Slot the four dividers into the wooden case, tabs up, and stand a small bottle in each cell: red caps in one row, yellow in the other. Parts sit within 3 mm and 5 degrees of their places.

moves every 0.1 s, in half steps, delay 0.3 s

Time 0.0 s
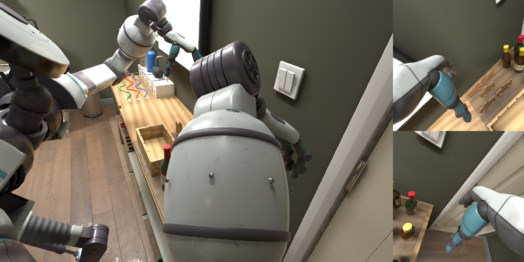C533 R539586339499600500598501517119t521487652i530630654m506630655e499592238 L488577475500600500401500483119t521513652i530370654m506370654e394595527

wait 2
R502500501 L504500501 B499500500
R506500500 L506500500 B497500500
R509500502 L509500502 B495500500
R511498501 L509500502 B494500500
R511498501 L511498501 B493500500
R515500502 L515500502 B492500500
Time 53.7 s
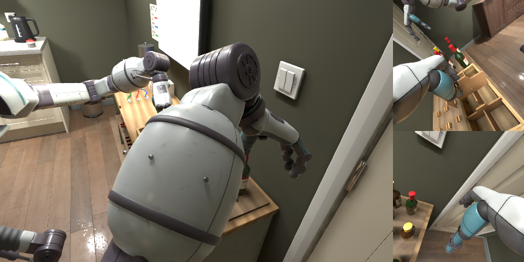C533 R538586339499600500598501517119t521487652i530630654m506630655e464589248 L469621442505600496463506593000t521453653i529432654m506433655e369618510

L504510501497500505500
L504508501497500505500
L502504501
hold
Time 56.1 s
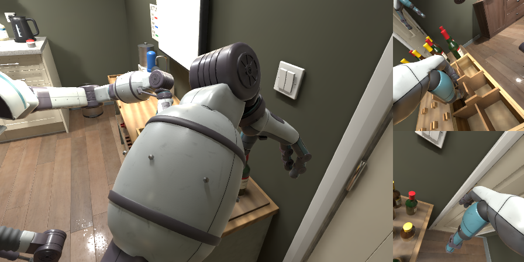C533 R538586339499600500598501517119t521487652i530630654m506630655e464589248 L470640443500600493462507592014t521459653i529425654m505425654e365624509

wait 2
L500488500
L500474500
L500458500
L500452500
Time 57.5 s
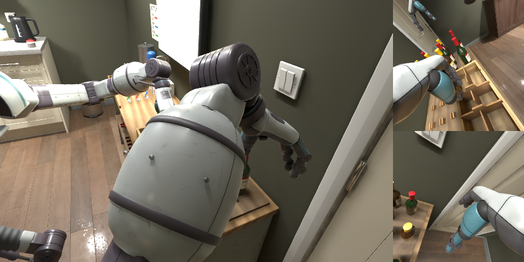C533 R539586339499600500598501517119t521487652i530630654m506630655e464589248 L470627443501600493447506585015t521460653i529425654m505424655e365619511

L520484499501462498500
L522486499500462498500
L522490499500462498500
L525492500501462498500
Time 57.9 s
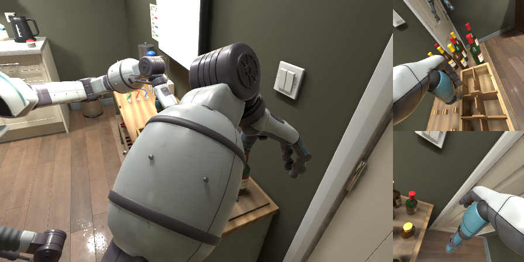C533 R538586339499600500598501517119t521487652i530630654m506630655e464589248 L474623443502600494428506569015t521460653i529425654m505424655e364616512

L525494500501462498500
L527496500502462500500
L527500500502462500500
L527502500501460498500
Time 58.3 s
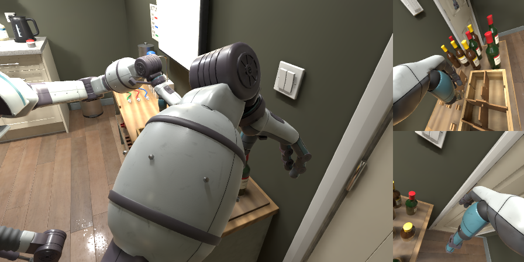C533 R538586339499600500598501517119t521487652i530630654m506630655e464589248 L479621443505600495410506543015t521460653i529425654m505424655e366615512

L524504498501460498500
L524506498502462500500
L527508500502462500500
L527510500502462500500
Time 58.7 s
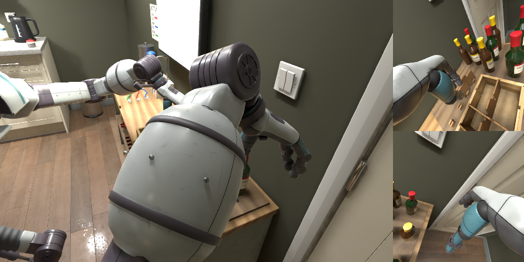C533 R538586339499600500598501517119t521487652i530630654m506630655e464589248 L485621443506600497401506516015t521460653i529425654m505424655e371617510

L527510500502462500500
L524512498504462499500
L522512499504464499500
L520510499502466500500
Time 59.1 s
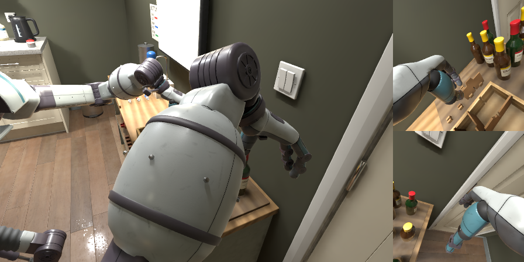C533 R539586339499600500598501517119t521487652i530630654m506630655e464589248 L491623443506600499401506488015t521460653i529425654m505424655e380620506

L518510500502472500500
L514508499502478501500
L508506500502486501500
L506504499502492500500
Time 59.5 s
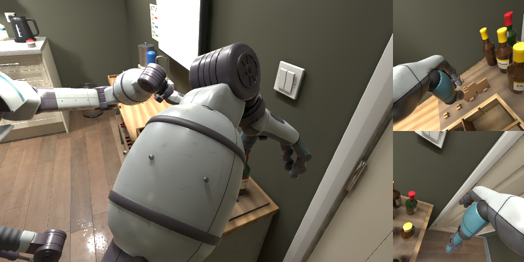C533 R539586339499600500598501517119t521487652i530630654m506630655e464589248 L495625443507600501406507466015t521460653i529425654m505424655e386622502

hold
hold
hold
L502510500
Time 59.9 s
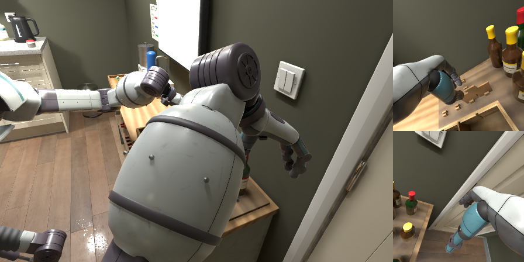C533 R539586339499600500598501517119t521487652i530630654m506630655e464589248 L497626443507600503410507457015t521460653i529425654m505424655e391624499

L502524500502498500500e494502501
L502542500
L502550500500498500500
L502550500
L500542502
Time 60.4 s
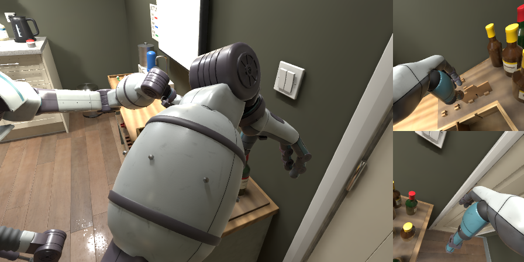C533 R538586339499600500598501517119t521487652i530630654m506630655e464589248 L497628443507600503410508457015t521460653i529425654m505424655e390624499

L500532500
L500520500
hold
hold
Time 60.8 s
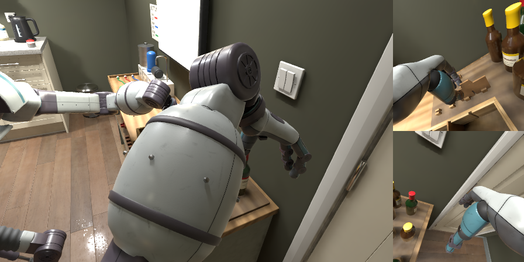C533 R539586339499600500598501517119t521487652i530630654m506630655e464589248 L497639443507600503410507456015t521460653i529425654m505424655e386628499

Lt500498500m500502500
Lt500495500i500503500m500505500
Lm500505500
Lt500495500i500504500m500505500
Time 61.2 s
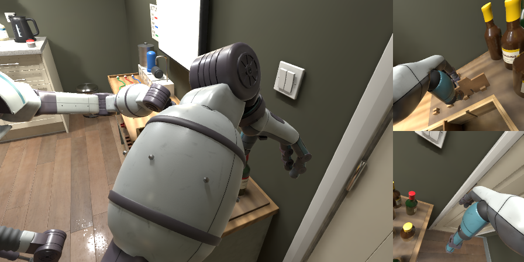C533 R539586339499600500598501517119t521487652i530630654m506630655e464589248 L497641443507600503410508456015t521460653i529425654m505424655e386629499

Lt500496500i500504500m500505500
Lt500496500i500504500m500505500
Lt500501500i500504500m500502500
Li500504500m500500499
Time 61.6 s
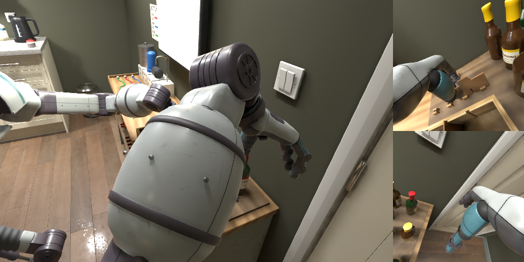C533 R538586339499600500598501517119t521487652i530630654m506630655e464589248 L497641443507600503410508456004t521454653i529429654m505431655e386629499

L500502500i500504500
Lt501494498i500500499m500503499
Lt501490497i500502498m501504499
Lt501487497i500504498m501505499
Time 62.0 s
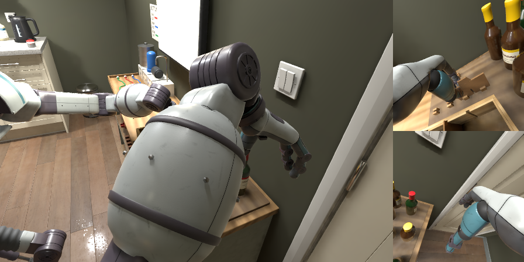C533 R538586339499600500598501517119t521487652i530630654m506630655e464589248 L497641443507600503410508456003t521456653i529433655m505432655e386629499

Li500505498
L500498500t501490497m500505498
L500488500
L500472500
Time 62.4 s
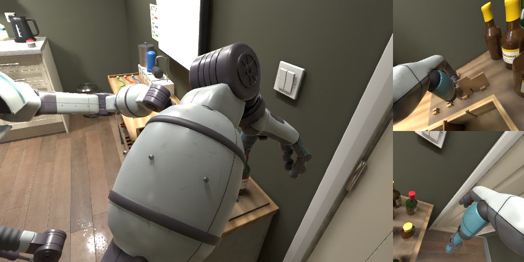C533 R538586339499600500598501517119t521487652i530630654m506630655e464589248 L497641443507600503410508456000t522453653i530433654m506433655e386629499

L498446499500504500500
L496428499500508500500e518466506
L493426498502518500500e507462513
L491436496502528500500e496466516
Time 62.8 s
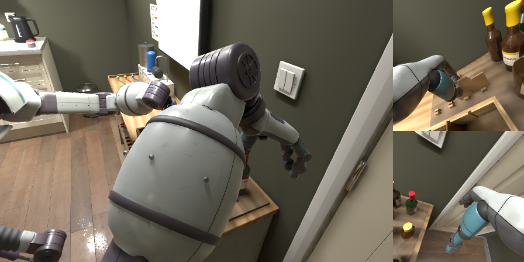C533 R539586339499600500598501517119t521487652i530630654m506630655e464589248 L497637443507600503410507457000t522453653i530433654m506433655e387628499

L488448493500534500500
L486458493500538500500
L486464495502540500500
L486468493500540500500
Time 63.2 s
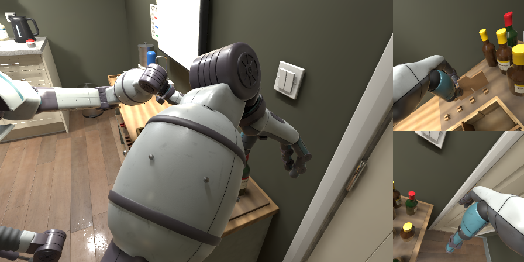C533 R538586339499600500598501517119t521487652i530630654m506630655e464589248 L495622442508600504405508471000t522453653i530432654m506433655e388621501

L484470494500540500500
L484474494500540500500
L484474492500540498500
L483476490500540500500
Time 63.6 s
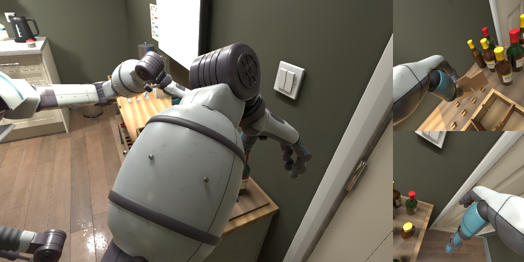C533 R539586339499600500598501517119t521487652i530630654m506630655e464589248 L492614440509600503400509504000t522453653i530432654m506433655e384616505

L481478488500540500500
L481480488500540500500
L478484487500540500500
L476486485500540500500
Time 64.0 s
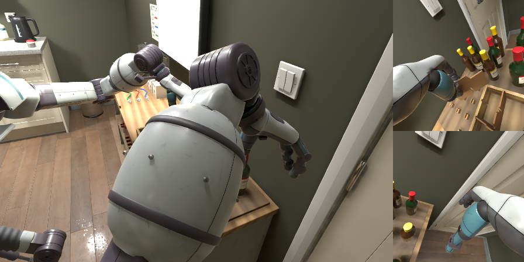C533 R538586339499600500598501517119t521487652i530630654m506630655e464589248 L488609438510599501406509532000t522453653i530432654m506433655e381614507

L475492484500540500500e497494503
L475496482502540500500
L475500482502540501500t500491497m501505497
L477504481500540502500
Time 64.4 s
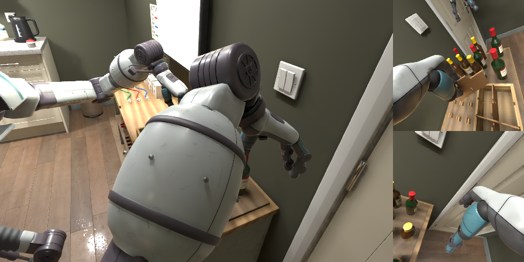C533 R538586339499600500598501517119t521487652i530630654m506630655e464589248 L483606435511599499419509558000t522453653i530432654m506433655e380613508

L479508483500538500500
L480514484500536500500
L480520486500532502500
L485526489500524502500
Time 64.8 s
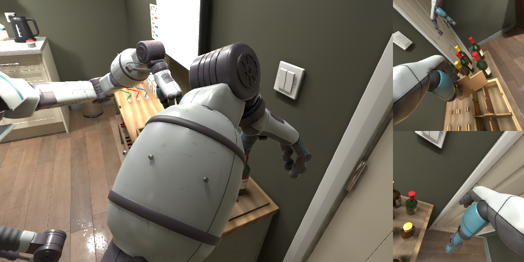C533 R538586339499600500598501517119t521487652i530630654m506630655e464589248 L479606431511599498437509577000t522453653i530432654m506434654e380614507

L492534494500514502500
L497538497500508502500
L500532498
L500520500
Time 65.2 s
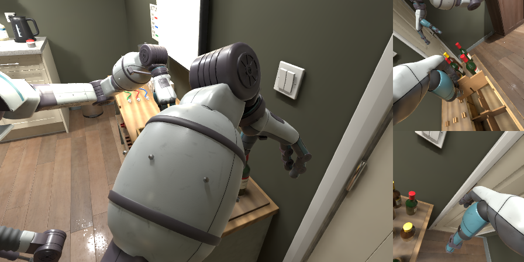C533 R539586339499600500598501517119t521487652i530630654m506630655e464589248 L475611428511599496455509589000t522453653i530432654m506434654e380617506

hold
L500502500
hold
hold
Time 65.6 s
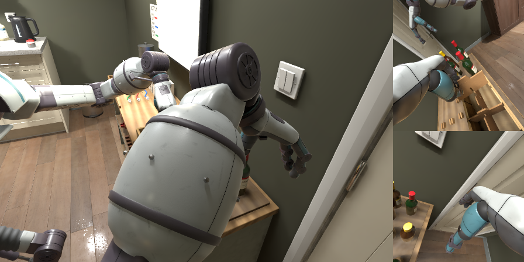C533 R539586339499600500598501517119t521487652i530630654m506630655e464589248 L475616428510599496456508589000t522453653i530432654m506434654e379619506

hold
L500502500500502500500
L500504500500504500500
L500504502500506502500
L502504501502506501500
L502504501502506501500
L500504502502506501500
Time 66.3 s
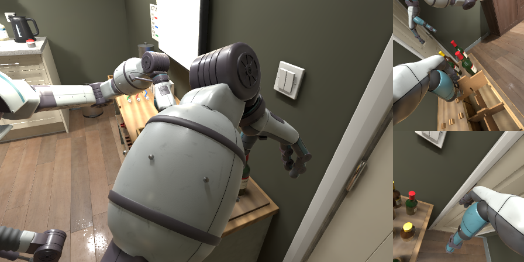C533 R538586339499600500598501517119t521487652i530630654m506630655e464589248 L475617428510599496457508590000t522453653i530432654m506434654e379619506

L500504502500506502500
L500504502500506502500
L500502502500506502500
L502502500
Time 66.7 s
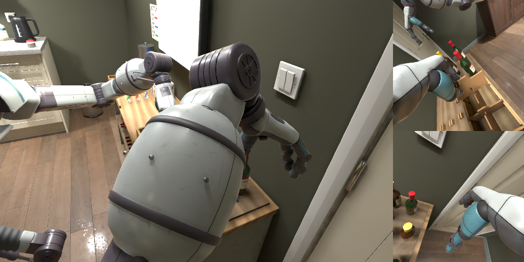C533 R539586339499600500598501517119t521487652i530630654m506630655e464589248 L475618428508600497461506592000t522453653i530432654m506434654e381620505

hold
L500500500
hold
hold
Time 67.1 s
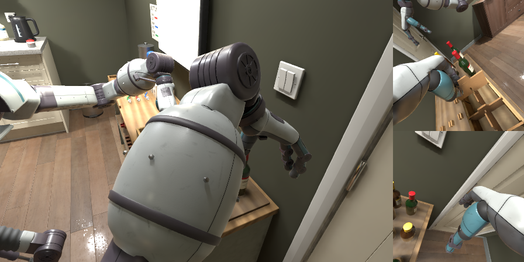C533 R539586339499600500598501517119t521487652i530630654m506630655e464589248 L475618429507600496465506593000t522453653i530432654m506434654e382620504

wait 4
L500502500502502501500
L500506500
L502508500
L500510500
L498510499
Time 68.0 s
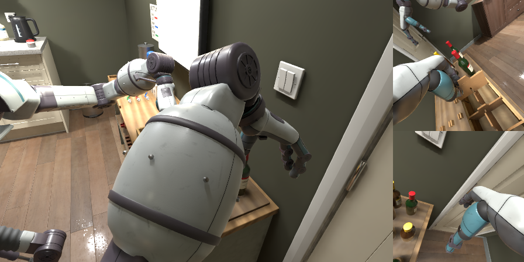C533 R538586339499600500598501517119t521487652i530630654m506630655e464589248 L475619429507600497466505594000t522453653i530432654m506434654e382620504

L498508499
L498506499
L498508499
L500510500
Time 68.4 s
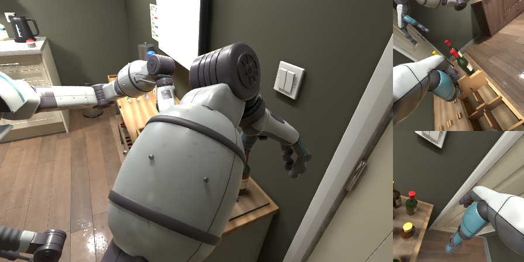C533 R538586339499600500598501517119t521487652i530630654m506630655e464589248 L475621429507600498466505594000t522453653i530432654m506434654e382620504

L502510501499500502500
L505510503497500505500
L505508503497500505500
hold
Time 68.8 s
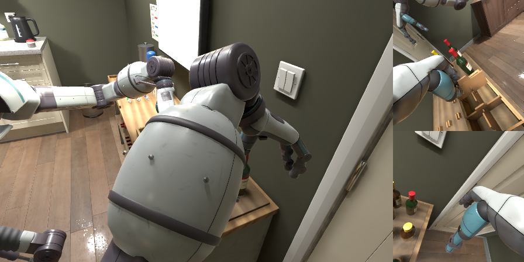C533 R538586339499600500598501517119t521487652i530630654m506630655e464589248 L475623429506600497466505594000t522453653i530432654m506434654e381621504

hold
hold
L502506501499500502500
L506516500497500505500
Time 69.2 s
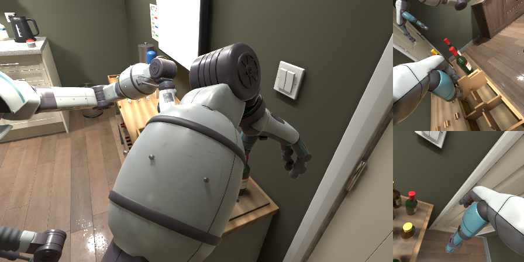C533 R539586339499600500598501517119t521487652i530630654m506630655e464589248 L475624429504600496465505594000t522453653i530432654m506434654e381622504

L506530500498500507500
L504540501
L502546501
L500548502500498500500e482510502
L500540502
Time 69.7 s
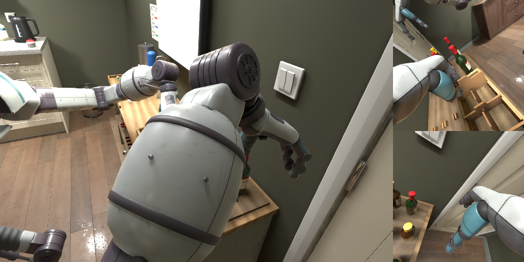C533 R539586339499600500598501517119t521487652i530630654m506630655e464589248 L476627429501600494465506594000t522453653i530432654m506434654e382623503

L500532500
L500522500
L500514500t500493498i500504499m500504498
L500508500t500498500i500501500m500501500
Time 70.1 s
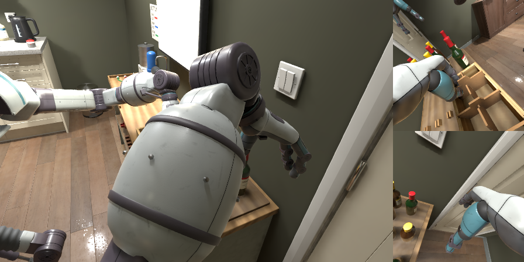C533 R538586339499600500598501517119t521487652i530630654m506630655e464589248 L476636429500600494464505593000t522453653i530432654m506434654e379626503

Lt500501500i500499500m500499500
hold
Lt500501500i500499500m500499500
Li500499500m500499500
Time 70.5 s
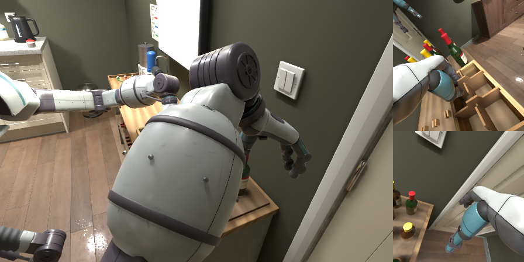C533 R538586339499600500598501517119t521487652i530630654m506630655e464589248 L476639429500600494465505593000t522453653i530432654m506434654e377627503

Lt500503500i500497500m500496500
Lt500506499i500494500m500493500
Lt500504499m500493500
Lt500502500
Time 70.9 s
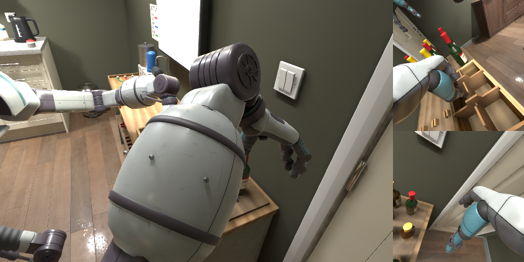C533 R539586339499600500598501517119t521487652i530630654m506630655e464589248 L476640429500600494465505593003t522455653i530431654m506433654e377627503

hold
L500500500
hold
hold
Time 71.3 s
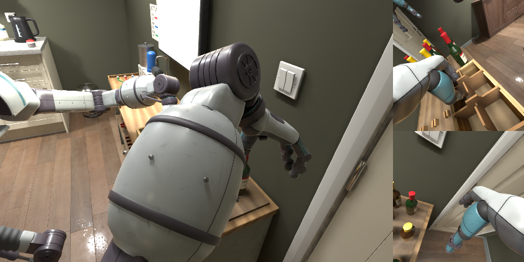C533 R539586339499600500598501517119t521487652i530630654m506630655e464589248 L476640429500600494465505593014t522460653i530425654m506425654e377627503

L500490500
L500476500
L500460500
L500452500t500502500i500498500m499497500
L500456500500498500500t500506500i500494500m499494500
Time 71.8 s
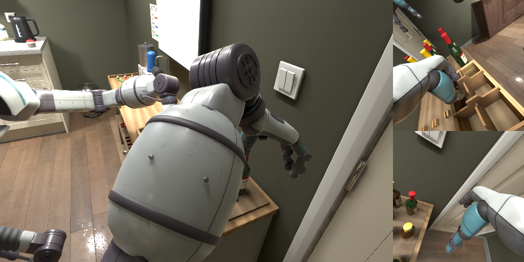C533 R539586339499600500598501517119t521487652i530630654m506630655e464589248 L476638429500600494464505593014t522459653i530425654m506425654e378627503

L501466498500494500500t500509500i500491500m500491500
L504464493500486500500t500508500
L509456487500478500500
L517450477500470500500
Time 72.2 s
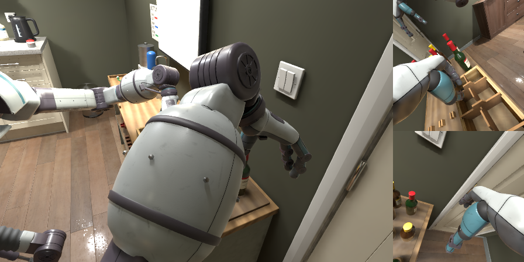C533 R538586339499600500598501517119t521487652i530630654m506630655e464589248 L477629429501600494463505593025t522465653i530419654m506419654e381624503

L525446467500466500500
L530448462500464500500
L532450457500464498500
L536452456501464498500
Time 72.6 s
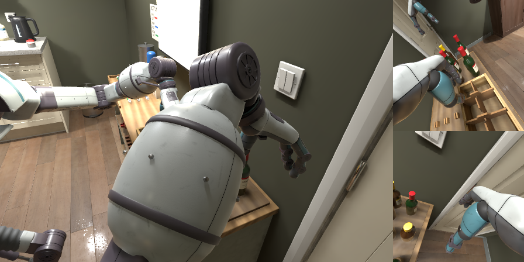C533 R538586339499600500598501517119t521487652i530630654m506630655e464589248 L479620426501600495447505585033t521469653i530415654m506415654e383621503

L538454453501464498500
L539462451501462498500
L541468451501464498500
L542474452501466498500
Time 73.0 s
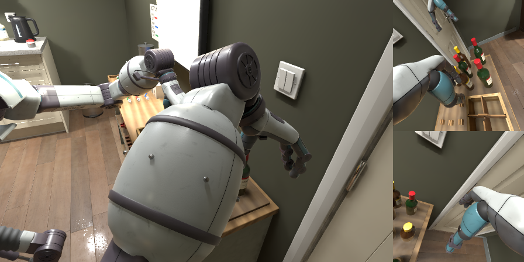C533 R538586339499600500598501517119t521487652i530630654m506630655e464589248 L488608415502600496425504566034t521469653i530415654m506415654e397616498

L541482457500470498500
L534490465500476498500e542484471
L526494473502482500500
L516494484502486500500
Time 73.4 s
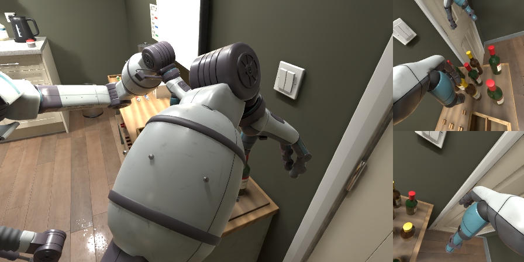C533 R539586339499600500598501517119t521487652i530630654m506630655e464589248 L495603407503600497412504547034t521469653i530415654m506415654e407613492

L510498491
L505500495500496498500
hold
hold
